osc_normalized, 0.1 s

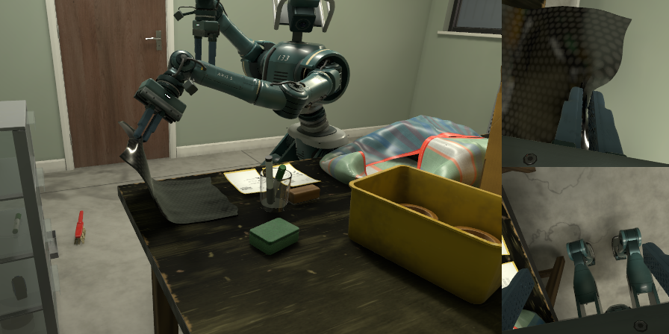R 415 41 314, 0 0 -100, 0 -100 0, 110. L 711 405 186, 59 41 -69, 78 -7 63, 8. Camera 905 1284 450, -45 -82 -36, -88 46 5

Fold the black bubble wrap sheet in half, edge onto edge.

[0.000, 0.000, 0.000, 0.000, 0.000, 0.000, -1.00, -0.076, 0.007, -0.063, -0.005, -0.043, 0.000, 0.90]
